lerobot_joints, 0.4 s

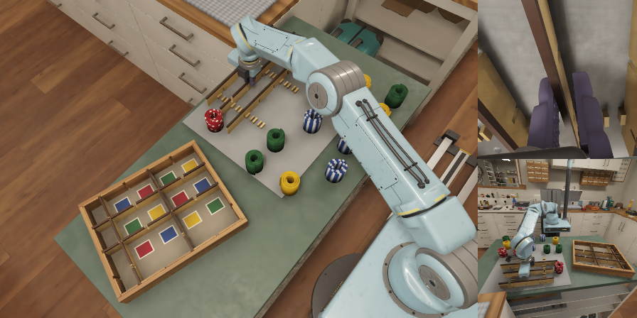R joints 21 73 14 40 -37 81 -124, 742 -205 42, 0 0 -100, 100 0 0, 12. Torso joints 529. Base. Camera 259 311 910, 34 -29 -89, -75 -66 -7
{"j1.pos": 20.8, "j2.pos": 73.4, "j3.pos": 13.6, "j4.pos": 39.7, "j5.pos": -37.1, "j6.pos": 80.7, "j7.pos": -124.4, "grip.pos": 17, "t1.pos": 528.6, "forward.pos": 0.0, "left.pos": 0.0, "turn_left.pos": 0.0}

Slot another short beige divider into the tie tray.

{"j1.pos": 20.7, "j2.pos": 74.0, "j3.pos": 13.6, "j4.pos": 39.0, "j5.pos": -37.2, "j6.pos": 80.8, "j7.pos": -124.7, "grip.pos": 17, "t1.pos": 528.6, "forward.pos": 0.0, "left.pos": -0.2, "turn_left.pos": 0.0}
